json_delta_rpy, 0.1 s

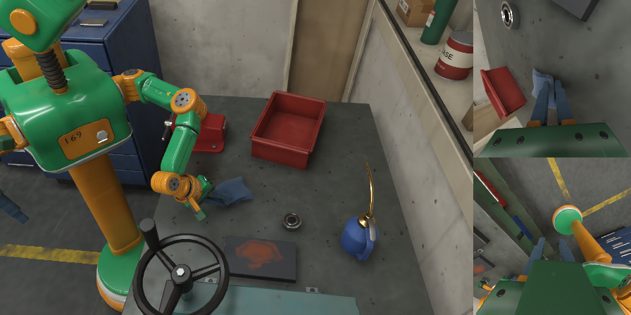R 261 -210 186, -2 14 -99, -98 -17 0, 30. L 420 226 22, 9 65 -75, -11 -75 -66, 12. Camera 876 -102 771, -54 44 -72, 64 77 0

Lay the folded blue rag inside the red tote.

{"left": {"position": {"x": -0.4, "y": -0.4, "z": 0.3}, "grip": 0.11}}
